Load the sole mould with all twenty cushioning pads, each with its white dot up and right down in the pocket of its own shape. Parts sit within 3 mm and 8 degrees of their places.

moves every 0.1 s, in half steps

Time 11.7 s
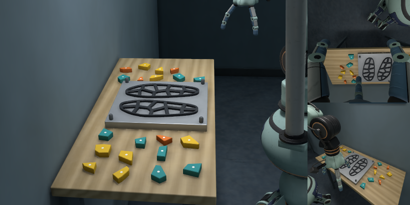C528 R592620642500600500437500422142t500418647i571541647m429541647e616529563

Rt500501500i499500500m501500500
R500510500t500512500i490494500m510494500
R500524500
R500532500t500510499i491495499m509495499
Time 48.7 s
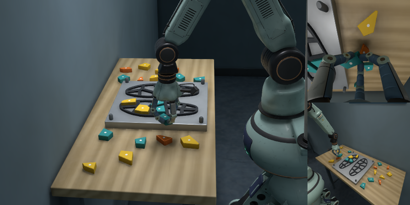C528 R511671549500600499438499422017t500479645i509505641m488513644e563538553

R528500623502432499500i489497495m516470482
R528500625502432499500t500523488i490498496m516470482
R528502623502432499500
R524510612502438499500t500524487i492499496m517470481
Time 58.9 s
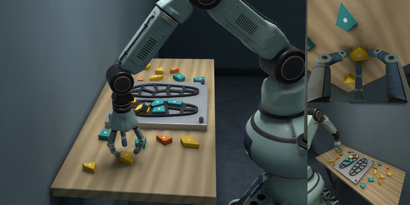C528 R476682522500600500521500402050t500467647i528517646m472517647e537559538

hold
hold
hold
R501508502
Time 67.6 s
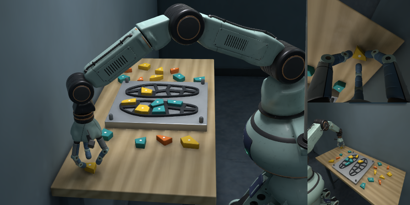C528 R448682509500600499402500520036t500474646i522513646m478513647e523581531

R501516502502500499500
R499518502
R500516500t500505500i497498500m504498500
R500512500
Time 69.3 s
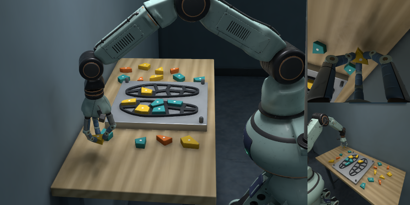C528 R455672534500600500402500518020t500484645i517510646m485509646e530567544

R531490628502496499500
R531500626
R531500626502498499500
R531500626
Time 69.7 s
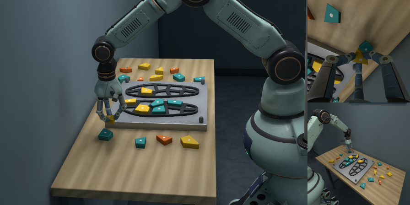C528 R462671562500600500401500516020t500484645i517510646m485509646e535560556

R533500626499496498500
R533500628
R531500628502496499500
R531500626
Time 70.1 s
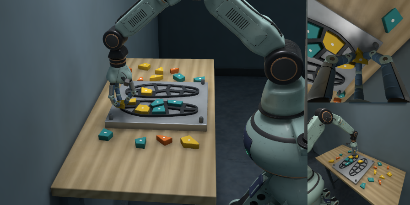C528 R469671589500600500401500513020t500484645i517510646m485509646e538559569

R531500626502498499500
R532502622502498499500
R531502618502496499500
R524508597
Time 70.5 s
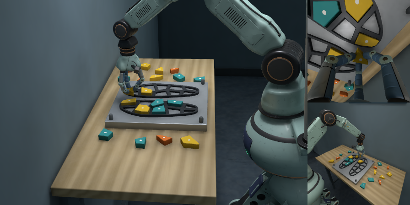C528 R476671616500600500401500511020t500484645i517510646m485509646e541561581

R516518570
R510520541
R503516518m535481471
R499508504
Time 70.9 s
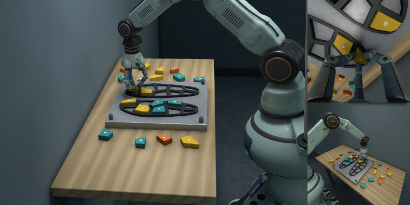C528 R479675626500600500401500511020t500484645i517510646m485509646e540564586

hold
hold
R501506498501498504500t500524486i467481475m533483474
R502510499500498506500t500517492i476486485m525488485
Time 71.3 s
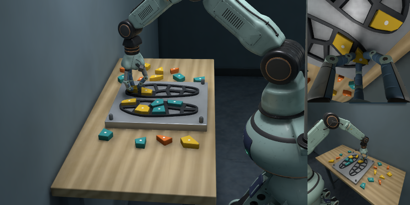C528 R479675626500600501401500511020t500484645i517510646m485509646e540564586

R500510500t500506498i491495496m509495496
R500508500t500499500i500501500m499500500
R498506499t500498499i502502500m498501500
R498502499499500498500t500498499m498501499
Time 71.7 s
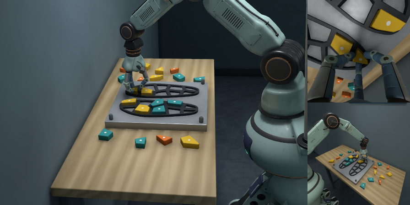C528 R479678626497600501401497510025t500481646i519512646m483510647e540564587

Ri501501499
Rt500499500i501500500m499501500
hold
Rt500499500i499499500m498501500
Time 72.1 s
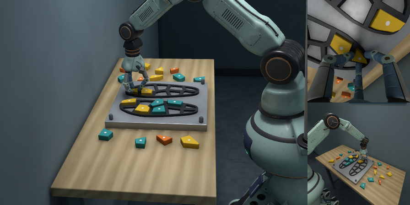C528 R479677626498600500401498510028t500479645i521512646m481511646e540565587

Rt500498500i499500500m498501500
R500492500t500497501i500500501
R501482498500498500500
R497478488500496500500t500498501
R492482471500492500500t500493501i506503500m494504501
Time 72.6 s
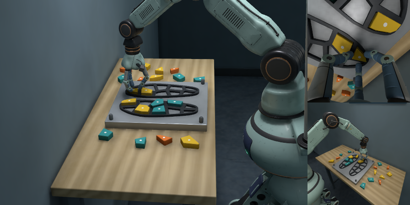C528 R478674625498600500400498508031t500477646i521512647m480512646e541563586

R482490445500484500500t500490501i508505500m491505501
R474498420500478500500t500492500
R466500399500472500500m496502500
R465500387499468498500i502501500
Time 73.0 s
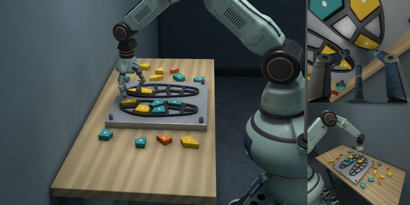C528 R473673609498600500400498493050t500467646i528517647m471516647e539561578

R463500382499468498500
R461500380499468498500
R461500382498466501500
R463502382498466501500
